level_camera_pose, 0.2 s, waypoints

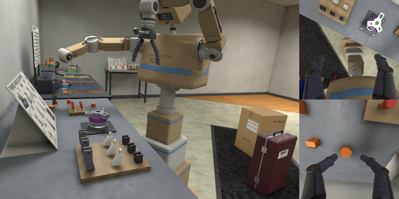R -597 368 1250, -21 97 -9, 47 2 -88, 59, tips 0 -38 146, 0 37 147. L -16 48 957, 0 100 0, -79 0 61, 126, tips 0 75 146, 0 -74 147. Base. Camera 422, 2 24 97, 100 -8 0
R351592563479597491547502412059t500500500i500500500 L496512489500600500421500561126t500500500i500500500 B500500500

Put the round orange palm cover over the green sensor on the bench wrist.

R348594564477597490541500409059
